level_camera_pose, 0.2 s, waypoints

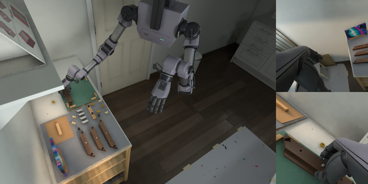R -511 1103 956, -2 100 -2, -84 -3 -54, 26, tips 15 26 124, 22 66 125, 5 66 125, -12 43 56, -28 40 51. L 145 706 587, 0 100 0, 46 0 89, 96, tips 15 12 123, 26 -105 124, 5 -106 125, -16 -106 122, -40 -102 103. Base. Camera 1142, 6 73 68, 100 -8 0
R372776489498600498416497446026t500500500i500500500m500500500r500500500l500500500 L536676397500600500546500589096t500500500i500500500m500500500r500500500l500500500 B500500500

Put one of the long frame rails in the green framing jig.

R372776489498600498416497446011t506537484i498480493m500481492l500500501
